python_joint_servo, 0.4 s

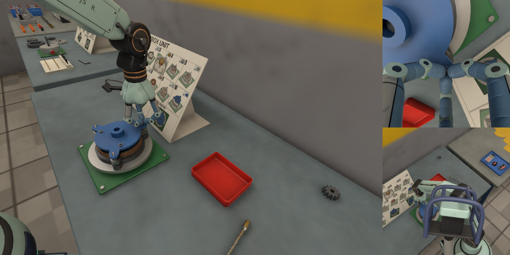R joints -31 13 105 -7 52 0, 378 228 90, 0 0 -100, 82 57 0, 4, tips 0 -10 133, 9 6 133, -9 5 133. Torso joints 198. Base. Camera 350 -281 465, 28 73 -62, 94 -33 3
arm.servo_j([-0.540, 0.235, 1.840, -0.118, 0.914, -0.004])
arm.gripper.move(0.004)
arm.move_thumb(0.000, -0.010, 0.133)
arm.move_index(0.009, 0.006, 0.133)
arm.move_middle(-0.009, 0.005, 0.133)
torso.move(0.198)
base.move(0.000, 0.000, 0.000)

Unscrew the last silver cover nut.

arm.servo_j([-0.539, 0.235, 1.840, -0.117, 0.914, -0.949])
arm.gripper.move(0.000)
arm.move_thumb(0.000, -0.006, 0.130)
arm.move_index(0.003, 0.002, 0.129)
arm.move_middle(-0.003, 0.002, 0.129)
